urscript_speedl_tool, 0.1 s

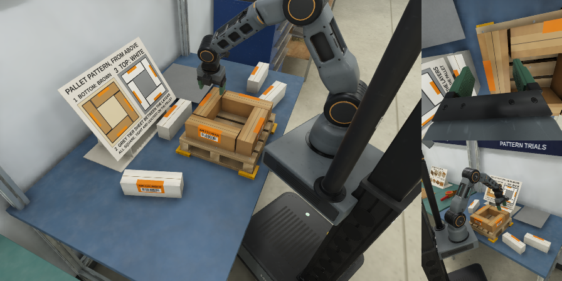R 6 601 917, 6 97 25, 91 5 -40, 76. Base. Camera 791, 0 70 71, 100 0 0

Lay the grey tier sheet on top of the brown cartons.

speedl(in_tool([0.185, -0.041, 0.048, 0.45, -0.82, -0.07]), a=5)
rq_move(158)
set_base([0.000, 0.000, 0.00])
